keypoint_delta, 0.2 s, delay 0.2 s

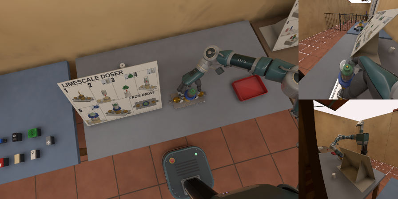R 205 760 243, 11 84 -54, -98 -1 -22, 73, tips 15 3 124, 23 91 126, 7 91 125, -10 40 66, -22 39 59. Base. Camera 832, -1 96 27, 100 1 0

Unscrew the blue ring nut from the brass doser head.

R522500501466500469453500527t500500500i500501500m500500500r500501499l500500500 B500500500
